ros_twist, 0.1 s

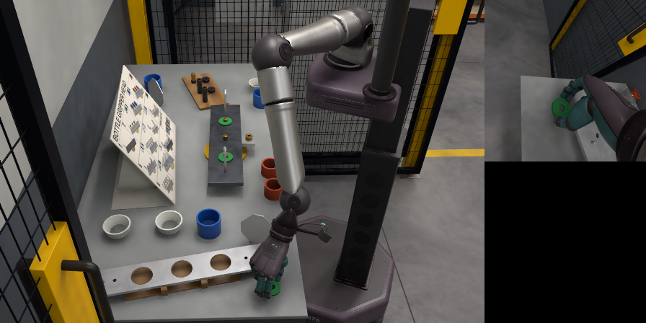R 79 606 16, 1 -1 -100, 23 97 0, 41, tips 16 15 125, 23 71 126, 6 70 125, -10 42 58, -22 41 53. Base. Camera -118 1324 1033, 28 -72 -63, -93 -36 0

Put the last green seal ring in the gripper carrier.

twist: {linear: {x: -0.008, y: 0.015, z: 0.009}, angular: {x: -0.02, y: 0.05, z: -0.08}}
gripper: {position: 0.026}
thumb: {thumb_x: 0.000, thumb_y: 0.000, thumb_z: 0.000}
index: {index_x: 0.000, index_y: 0.000, index_z: 0.000}
middle: {middle_x: 0.000, middle_y: 0.000, middle_z: 0.000}
ring: {ring_x: 0.000, ring_y: 0.000, ring_z: 0.000}
little: {little_x: 0.000, little_y: 0.000, little_z: 0.000}
cmd_vel: {linear: {x: 0.000, y: 0.000}, angular: {z: 0.00}}
